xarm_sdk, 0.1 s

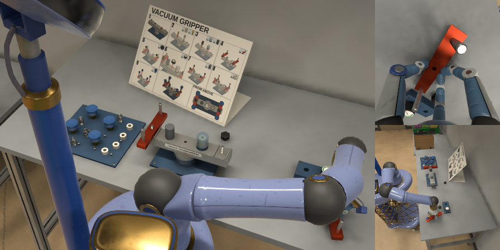R 290 -445 18, 0 0 -100, -8 100 0, 21, tips 0 -28 147, 8 12 141, -6 12 141. Base. Camera -602 -137 1145, 73 9 -68, 13 -99 1
arm.set_servo_cartesian([290.3, -445.2, 17.6, -179.9, 0.0, -175.3])
arm.set_gripper_position(126)
arm.move_thumb(0.0, -28.1, 146.7)
arm.move_index(7.7, 12.0, 141.0)
arm.move_middle(-5.7, 12.0, 141.5)
base.move(0.0, 0.0, 0.0)

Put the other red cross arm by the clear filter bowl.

arm.set_servo_cartesian([290.4, -444.3, 20.4, -179.9, 0.0, -175.3])
arm.set_gripper_position(39)
arm.move_thumb(0.0, -4.0, 136.6)
arm.move_index(-1.8, -0.9, 132.7)
arm.move_middle(4.6, -3.0, 132.0)
